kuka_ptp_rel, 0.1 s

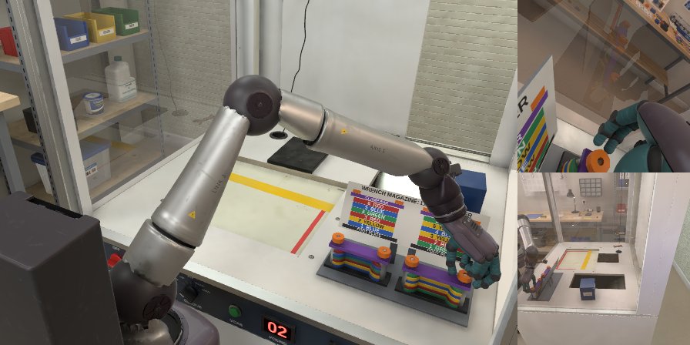R joints 22 42 -33 76 -11 45 62, 453 -473 89, -1 1 -100, -16 -99 -1, 33, tips 15 22 124, 24 70 125, 6 69 125, -10 41 61, -22 39 55. Torso joints 605. Base. Camera -337 -417 693, 78 40 -49, 46 -89 1

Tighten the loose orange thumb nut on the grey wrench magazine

PTP_REL {A1 6.78, A2 -1.72, A3 7.48, A4 1.21, A5 2.22, A6 -3.43, A7 -12.18}
GRIP(31.7)
SET_ring({ring_x 0.1, ring_y -0.3, ring_z 1.3})
